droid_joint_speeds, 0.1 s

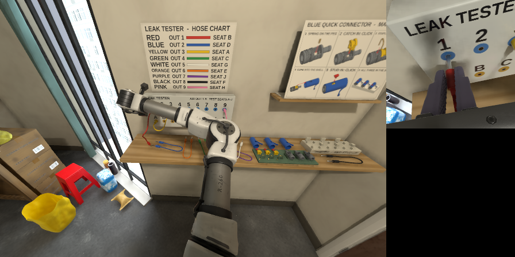R joints 24 105 -80 91 -129 84 74, 912 184 1074, 83 -10 -55, -12 -99 0, 13. Torso joints 553. Base. Camera 259 -5 1365, 84 -5 -54, -6 -100 0

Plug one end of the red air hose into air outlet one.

[-0.08, -0.02, -0.04, -0.25, -0.02, -0.13, -0.13, 1.00, 0.000, 0.000, 0.000, 0.00]
